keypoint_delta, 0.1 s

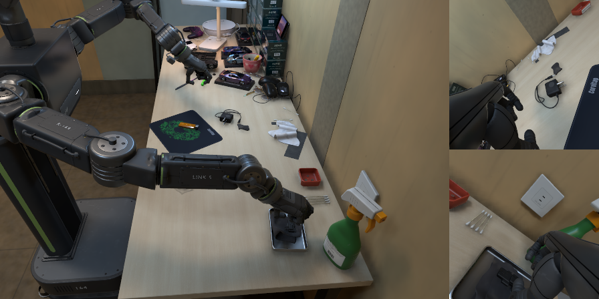R 176 647 493, 14 99 -2, 98 -14 -14, 20, tips 14 17 90, 14 62 91, 5 37 62, -8 34 56, -18 33 50. L -97 571 1063, 0 100 0, -100 0 -7, 20, tips 13 -16 91, 14 -62 92, 5 -36 62, -8 -34 55, -18 -33 50. Camera 696, 0 64 77, 100 0 0

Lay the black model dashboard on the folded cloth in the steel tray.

R477449500495501502503499501t500500500i500500500m500500500r500500500l500500500 L500500500495500499504500500t500500500i500500500m500500500r500500500l500500500
